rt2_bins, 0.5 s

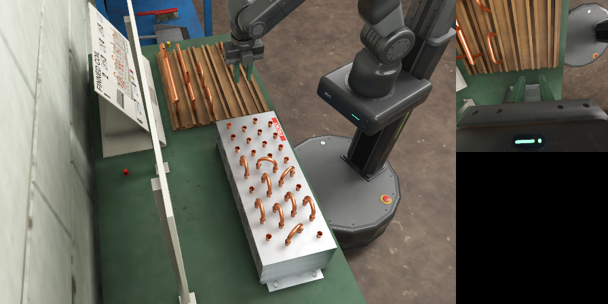R 463 -181 147, -1 2 -100, -94 35 2, 26. Base. Camera 1034 532 926, -37 -50 -78, -81 58 1

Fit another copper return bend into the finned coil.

0 73 53 113 128 128 128 196 128 128 128
